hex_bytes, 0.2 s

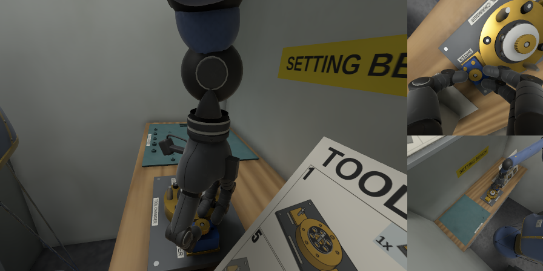R 11 273 247, 0 100 0, 51 0 86, 27, tips 0 -25 159, 15 24 160, -15 24 161. Camera 328, 2 37 93, 100 -5 0

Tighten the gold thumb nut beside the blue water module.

800802793800800800C568007A68008008607FF800859802
